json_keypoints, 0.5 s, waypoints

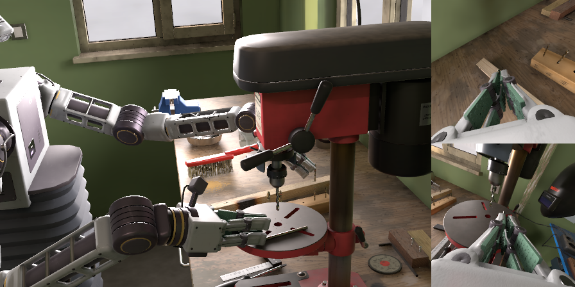R 624 -614 251, 92 26 -31, 27 -96 0, 5. L 886 -9 70, 67 -26 -69, -35 -94 2, 3. Camera 484 -1432 752, 9 92 -37, 99 -12 -6
{"right": {"points": [514.0, -645.0, 287.4, 620.6, -602.0, 250.7, 627.3, -625.8, 250.8]}, "left": {"points": [805.0, 22.2, 152.8, 881.7, -20.4, 70.0, 889.7, 1.6, 69.5]}}

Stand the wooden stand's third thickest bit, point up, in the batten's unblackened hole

{"right": {"points": [514.1, -644.9, 287.3, 621.3, -604.1, 250.5, 626.8, -623.8, 250.6]}, "left": {"points": [804.6, 21.8, 141.8, 882.0, -19.2, 59.2, 888.9, -0.4, 58.7]}}
